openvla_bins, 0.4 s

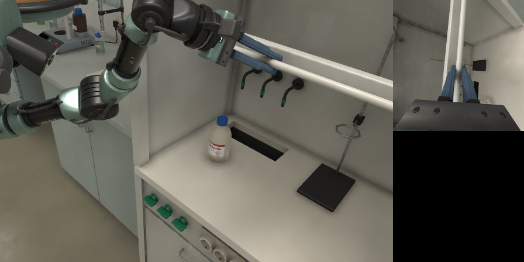R 139 -125 590, 84 25 49, -38 90 20, 14. Camera 1676, 6 -82 -57

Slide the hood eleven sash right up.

128 125 127 128 128 128 0
